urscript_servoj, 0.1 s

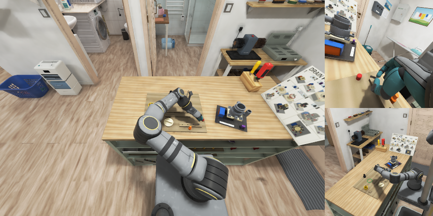R joints -64 73 -74 103 23 78 132, 396 -70 60, 6 -40 -91, -82 -55 18, 0, tips 14 29 90, 16 45 92, 5 36 57. Torso joints 592. Base. Head 0 53. Camera 14 159 676, 60 0 -80, 0 -100 0
servoj([-1.1164, 1.2776, -1.2935, 1.7988, 0.4068, 1.3678, 2.3052])
rq_move(255)
set_thumb([0.014, 0.029, 0.090])
set_index([0.016, 0.045, 0.092])
set_middle([0.005, 0.036, 0.057])
set_torso([0.592])
set_base([0.000, 0.000, 0.0000])
set_head([-0.0011, 0.9236])

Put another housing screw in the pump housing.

servoj([-1.0699, 1.2559, -1.2814, 1.7917, 0.3439, 1.3159, 2.1590])
rq_move(253)
set_thumb([0.015, 0.030, 0.089])
set_index([0.016, 0.043, 0.090])
set_head([0.0012, 0.9238])
